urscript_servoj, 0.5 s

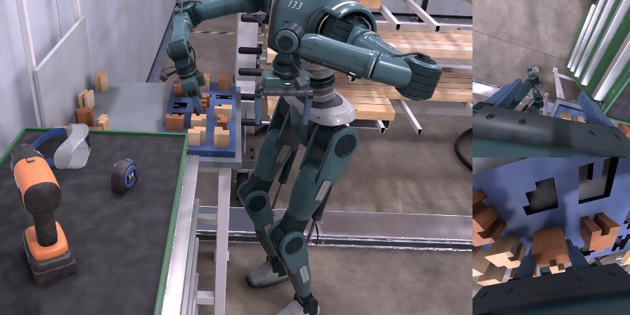R joints 64 42 -83 111 -92 86 92, 335 -123 60, -31 14 -94, -42 -91 0, 54. L joints 109 88 -96 133 -81 99 -64, 300 340 233, 0 0 -100, 94 -34 0, 110. Torso joints 460. Base. Camera 915 1345 825, -38 -77 -52, -91 42 4
servoj([1.1169, 0.7354, -1.4512, 1.9295, -1.6032, 1.5031, 1.5982]) # right
rq_move(131) # right
servoj([1.8980, 1.5378, -1.6785, 2.3232, -1.4116, 1.7211, -1.1256]) # left
rq_move(0) # left
set_torso([0.460])
set_base([0.000, 0.000, 0.0000])

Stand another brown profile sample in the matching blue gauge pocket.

servoj([1.0991, 0.7329, -1.4606, 1.9148, -1.6216, 1.4848, 1.5853]) # right
rq_move(142) # right
